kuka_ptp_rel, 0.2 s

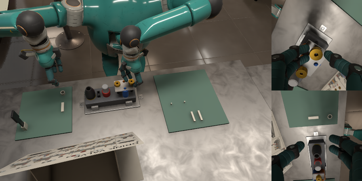R joints 118 87 -56 105 113 -112 -127, 446 -292 206, 0 1 -100, -100 1 0, 48, tips 0 -33 146, 12 32 146, -12 32 147. L joints 145 44 -94 97 -61 81 110, 451 -10 126, 1 0 -100, 85 52 0, 28, tips 0 23 146, 12 -22 147, -12 -22 147. Torso joints 378. Base. Camera 979 -81 821, -56 9 -82, 16 99 1

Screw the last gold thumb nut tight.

R: PTP_REL {A1 -0.82, A2 0.08, A3 -0.30, A4 0.32, A5 -0.24, A6 0.70, A7 -0.19}
R: GRIP(48.2)
L: PTP_REL {A1 1.83, A2 -0.48, A3 -3.61, A4 0.28, A5 1.78, A6 -2.60, A7 20.48}
L: GRIP(27.8)
SET_torso({t1 3.9})
